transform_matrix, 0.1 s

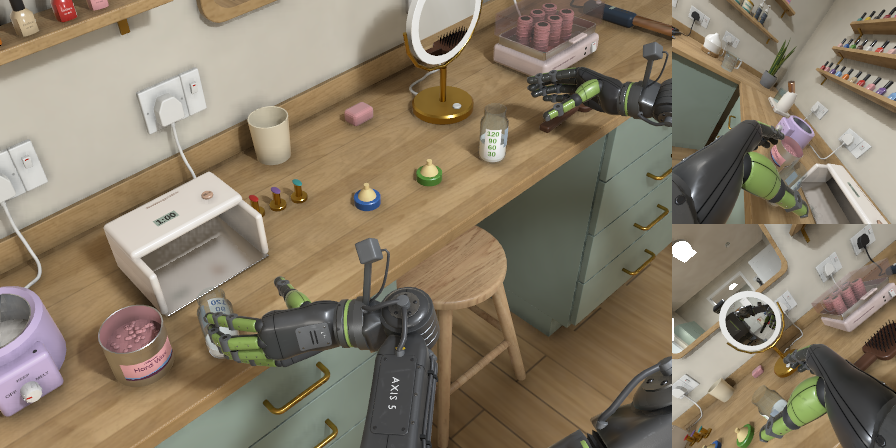R 608 -322 125, 60 76 -26, 79 -61 3, 96, tips 15 -9 124, 21 102 125, 4 102 125, -13 103 122, -28 102 104. L 555 366 140, 96 4 -26, 2 -100 -8, 95, tips 15 8 124, 21 -102 125, 4 -102 125, -13 -103 122, -28 -102 104. Camera -47 652 820, 61 -45 -65, -64 -76 -8
right matrix: 0.135 0.791 0.597 0.608 0.219 -0.611 0.760 -0.322 0.966 0.028 -0.256 0.125; gripper: 0.096; thumb: 0.015 -0.009 0.124; index: 0.021 0.102 0.125; middle: 0.004 0.102 0.125; ring: -0.013 0.103 0.122; little: -0.028 0.102 0.104
left matrix: 0.266 0.023 0.964 0.555 -0.067 -0.997 0.043 0.366 0.962 -0.076 -0.264 0.140; gripper: 0.095; thumb: 0.015 0.008 0.124; index: 0.021 -0.102 0.125; middle: 0.004 -0.102 0.125; ring: -0.013 -0.103 0.122; little: -0.028 -0.102 0.104

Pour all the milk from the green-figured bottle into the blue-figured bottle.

right matrix: 0.133 0.770 0.625 0.612 0.161 -0.639 0.752 -0.323 0.978 0.001 -0.209 0.096; thumb: 0.015 -0.008 0.125; index: 0.021 0.102 0.126; middle: 0.004 0.103 0.125; little: -0.028 0.101 0.104
left matrix: 0.217 0.120 0.969 0.557 0.010 -0.993 0.121 0.377 0.976 -0.017 -0.217 0.105; thumb: 0.015 0.008 0.125; index: 0.021 -0.102 0.126; middle: 0.004 -0.103 0.125; little: -0.028 -0.101 0.104
